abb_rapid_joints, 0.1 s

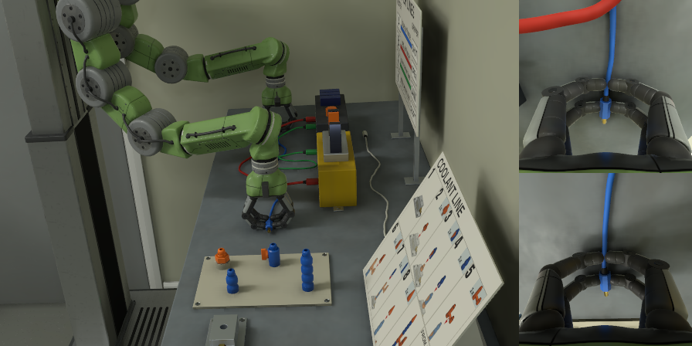R joints 25 2 34 70 130 134 105, 481 -381 847, 0 0 -100, 100 0 0, 0, tips 18 -9 130, 18 7 130, -18 12 129, -18 -13 129. L joints 2 -18 64 53 43 -124 44, 484 210 847, 0 0 -100, -100 -5 0, 0, tips 19 10 130, 18 -7 130, -18 -13 129, -18 13 129. Torso joints 747. Base. Camera 593 -1754 1649, -8 90 -43, 100 6 -8
T_ROB_R: MoveAbsJ [24.8,2.5,33.5,70.1,130.5,134.3,105.3], vmax, fine, tool0;
T_ROB_R: g_MoveTo 0.3;
T_ROB_R: Set_thumb [17.9,-9.1,130.2];
T_ROB_R: Set_index [18.4,7.2,130.5];
T_ROB_R: Set_middle [-18.4,12.1,129.0];
T_ROB_R: Set_ring [-18.4,-13.3,129.4];
T_ROB_L: MoveAbsJ [2.0,-17.8,64.3,53.3,43.3,-123.7,44.0], vmax, fine, tool0;
T_ROB_L: g_MoveTo 0.2;
T_ROB_L: Set_thumb [18.6,9.5,130.1];
T_ROB_L: Set_index [18.4,-6.6,130.0];
T_ROB_L: Set_middle [-18.4,-12.6,129.2];
T_ROB_L: Set_ring [-18.4,12.9,129.2];
Set_torso [746.7];
Set_base [0.0,0.0,0.0];

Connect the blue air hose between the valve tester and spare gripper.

T_ROB_R: MoveAbsJ [24.6,2.4,33.9,70.1,130.1,134.7,105.1], vmax, fine, tool0;
T_ROB_R: g_MoveTo 0.0;
T_ROB_R: Set_thumb [18.1,5.4,119.5];
T_ROB_R: Set_index [18.4,-16.6,112.7];
T_ROB_R: Set_middle [-18.4,-9.2,114.7];
T_ROB_R: Set_ring [-18.4,8.7,115.7];
T_ROB_L: MoveAbsJ [1.9,-17.9,64.6,53.3,43.4,-124.0,44.3], vmax, fine, tool0;
T_ROB_L: g_MoveTo 0.0;
T_ROB_L: Set_thumb [18.5,-5.1,120.1];
T_ROB_L: Set_index [18.4,15.2,114.2];
T_ROB_L: Set_middle [-18.4,8.4,116.2];
T_ROB_L: Set_ring [-18.4,-8.3,115.2];
Set_base [-0.1,0.0,0.0];
